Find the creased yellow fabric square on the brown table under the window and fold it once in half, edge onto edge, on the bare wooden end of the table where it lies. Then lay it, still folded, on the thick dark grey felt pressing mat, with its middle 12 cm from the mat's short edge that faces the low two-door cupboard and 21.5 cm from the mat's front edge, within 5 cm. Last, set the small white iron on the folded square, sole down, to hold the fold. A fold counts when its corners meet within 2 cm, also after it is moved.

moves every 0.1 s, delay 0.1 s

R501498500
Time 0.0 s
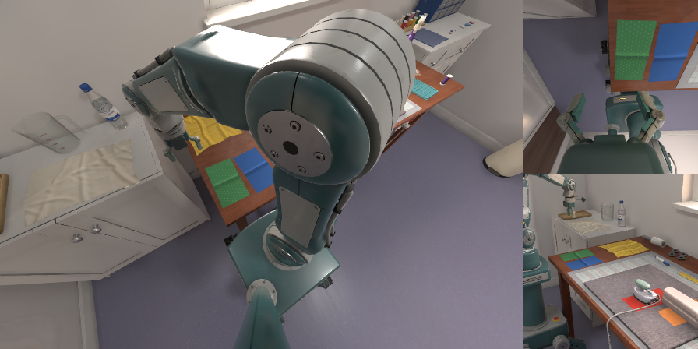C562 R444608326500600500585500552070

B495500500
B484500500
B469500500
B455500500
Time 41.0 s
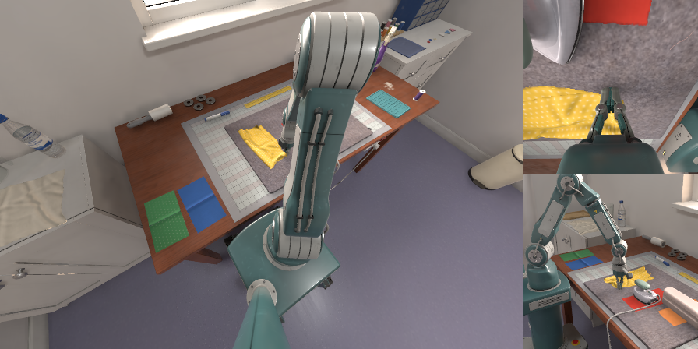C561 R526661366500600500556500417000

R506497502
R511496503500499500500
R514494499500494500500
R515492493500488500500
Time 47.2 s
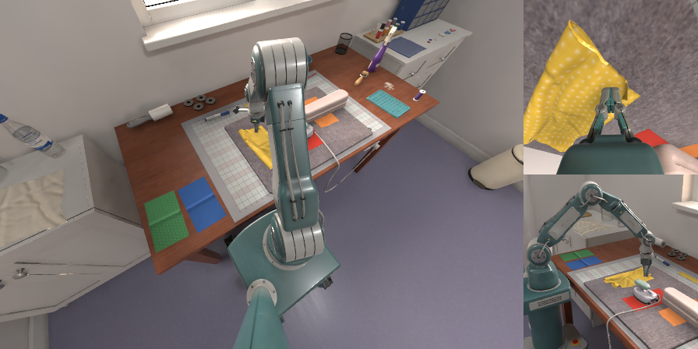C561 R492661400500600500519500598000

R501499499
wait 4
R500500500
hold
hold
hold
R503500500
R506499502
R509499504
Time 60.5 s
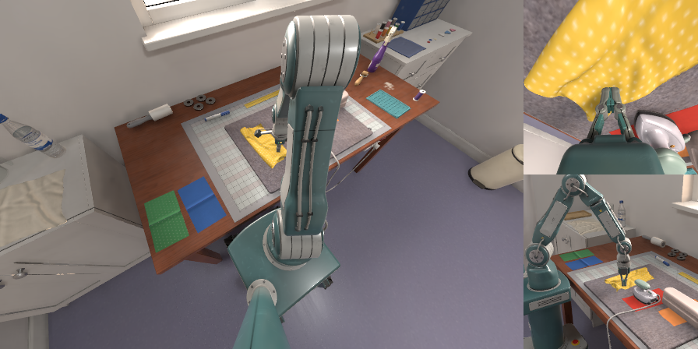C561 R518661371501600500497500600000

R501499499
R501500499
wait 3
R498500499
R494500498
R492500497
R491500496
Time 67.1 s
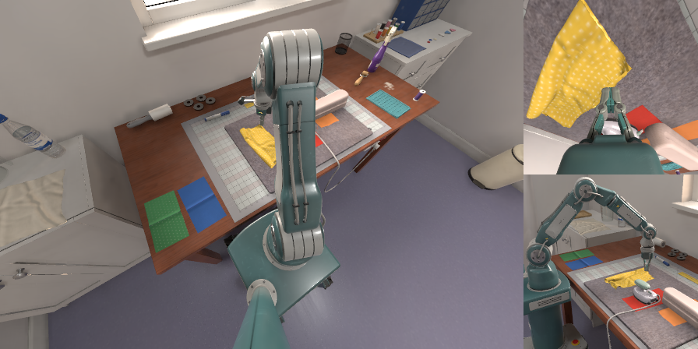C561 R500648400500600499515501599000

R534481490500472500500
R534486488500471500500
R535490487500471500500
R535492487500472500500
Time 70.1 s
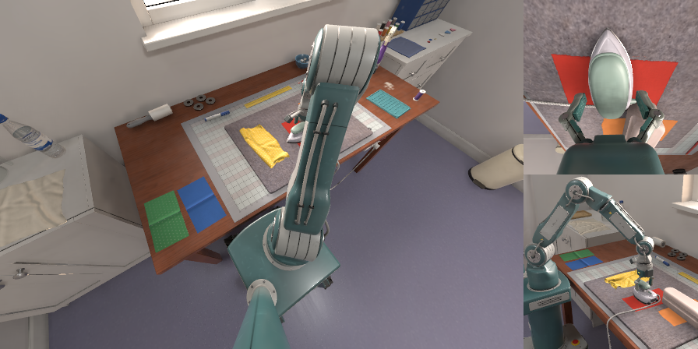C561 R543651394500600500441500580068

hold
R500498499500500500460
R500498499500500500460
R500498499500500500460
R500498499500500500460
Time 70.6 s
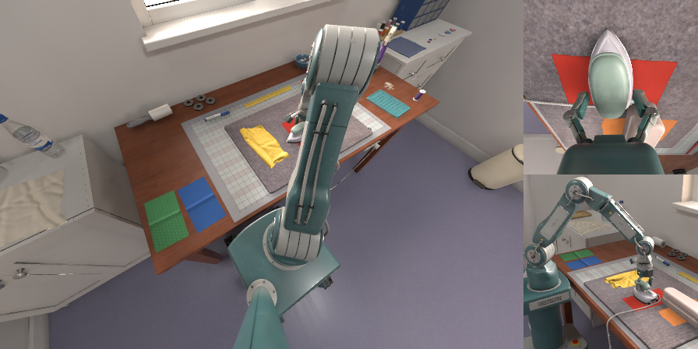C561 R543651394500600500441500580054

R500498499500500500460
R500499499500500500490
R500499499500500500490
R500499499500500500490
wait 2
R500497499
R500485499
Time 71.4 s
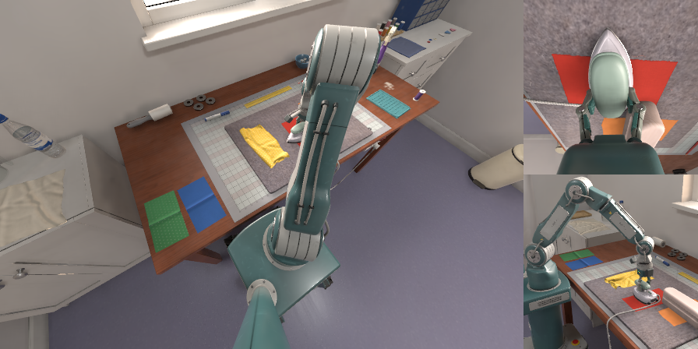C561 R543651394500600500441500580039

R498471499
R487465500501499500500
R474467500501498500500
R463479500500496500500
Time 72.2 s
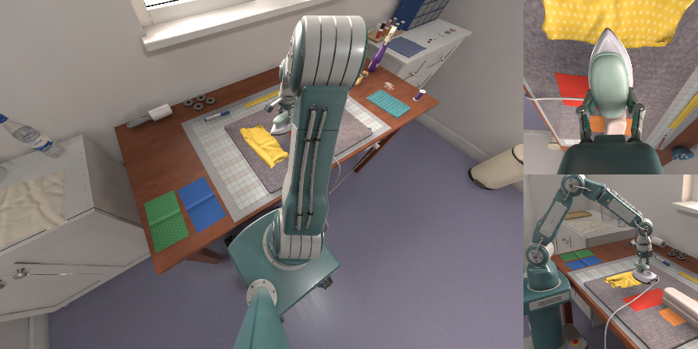C561 R520637394500600499434501575039

R452497500500495500500
R453500500500495501500
R457504499501494501500
R471512499
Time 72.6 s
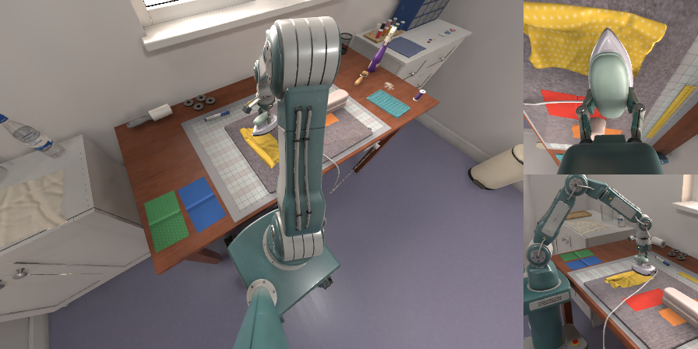C561 R499638394500600500428500569039

R488518500500499500500
R497517500
R500512500
R501509499
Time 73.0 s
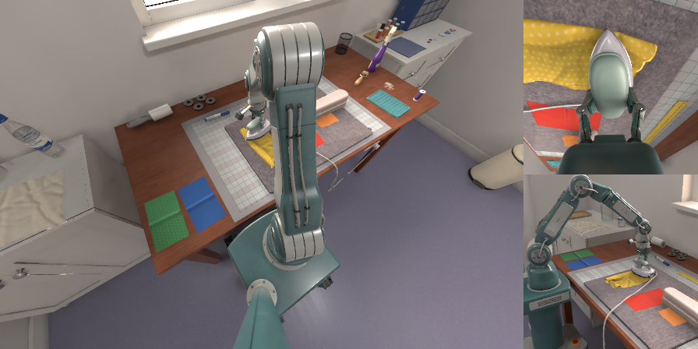C561 R493646394500600500427500568039

R501508499
R500506499
R500505499
hold
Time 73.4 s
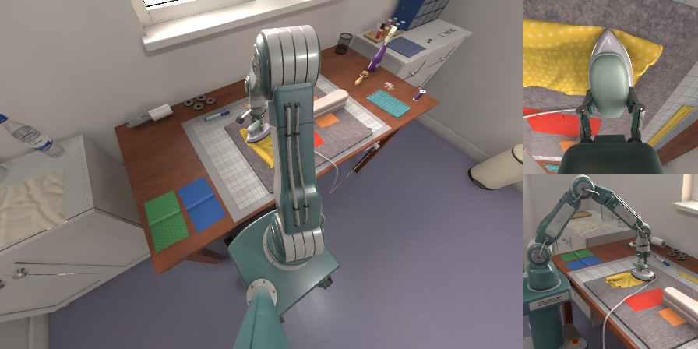C561 R493651394500600500427500568039

R501499499
hold
hold
hold
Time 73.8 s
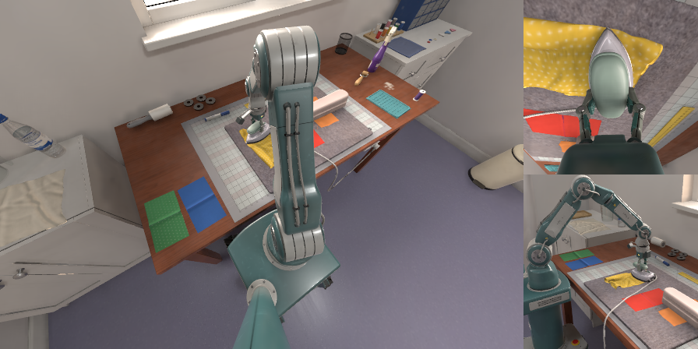C561 R493651394500600500427500568039

hold
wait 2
R500497499
hold
hold
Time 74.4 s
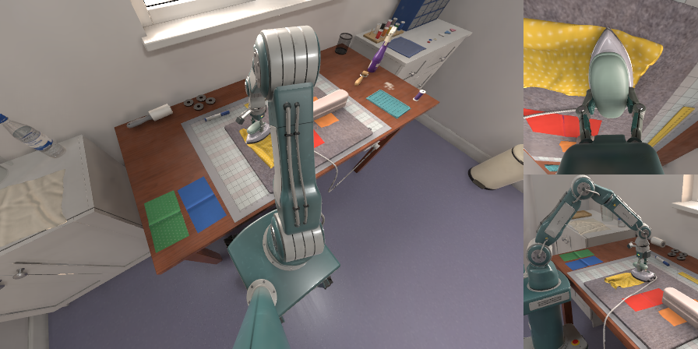C561 R493651394500600500427500568039

hold
R501499500500500500528
hold
R501500499
hold
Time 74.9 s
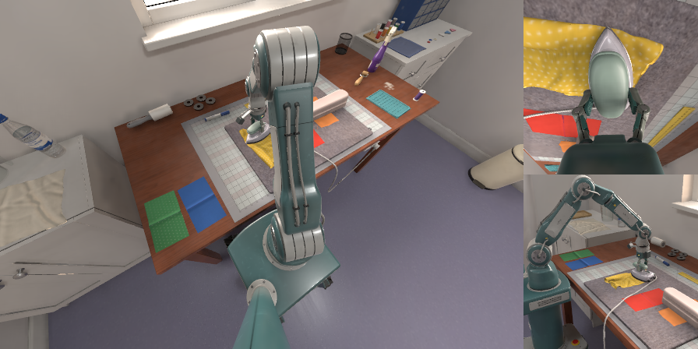C561 R493651394500600500427500568054

hold
R500499499
R500498499
R500486499
R501472499
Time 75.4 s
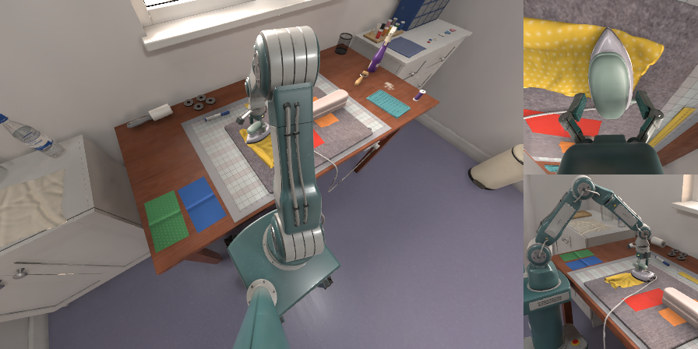C561 R493651394500600500427500568068

R501461502
R502457506500499500500
R505466515500494500500
R509480526500488500500
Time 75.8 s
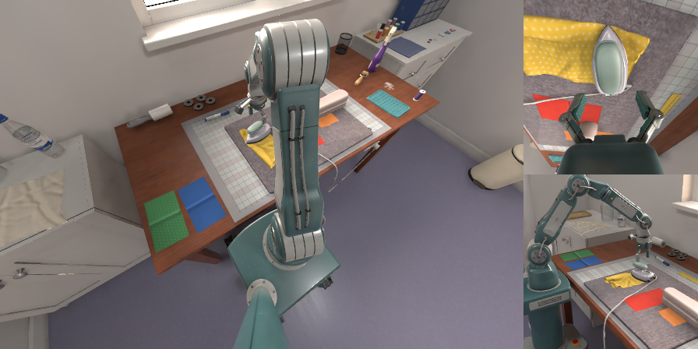C561 R494636395500600500426500567068

R511489535500484500500
R512492539500483500500
R511494535500485500500
R509495529501487500500
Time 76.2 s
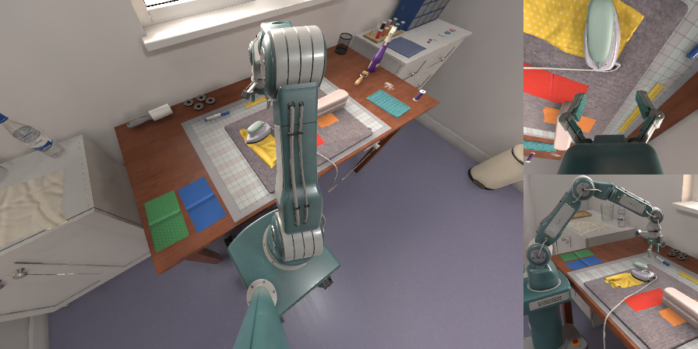C561 R497630410500600500413500550068

R505497517501492500500
hold
hold
R500498499
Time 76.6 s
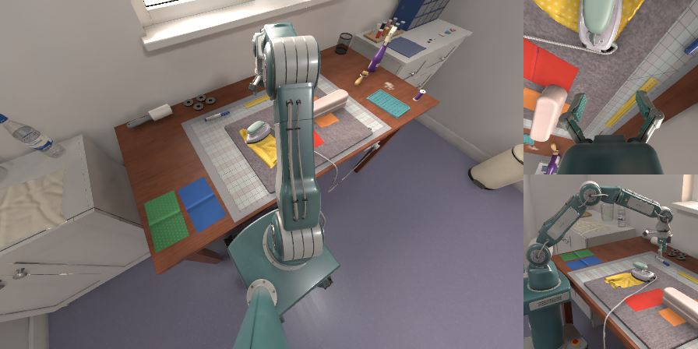C561 R500629418500600500408500538068

hold
hold
hold
hold
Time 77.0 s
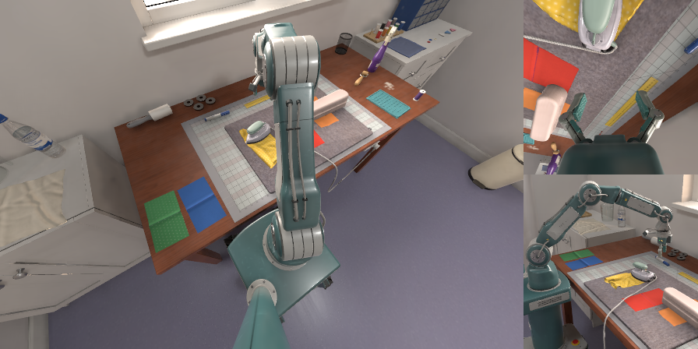C561 R499629418500600500408500538068

hold
hold
hold
hold
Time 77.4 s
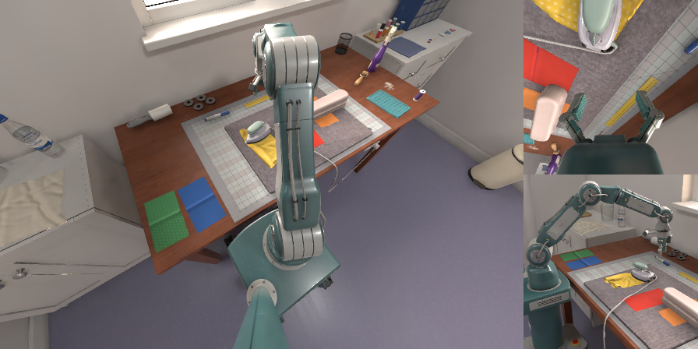C561 R499629418500600500408500538068

done
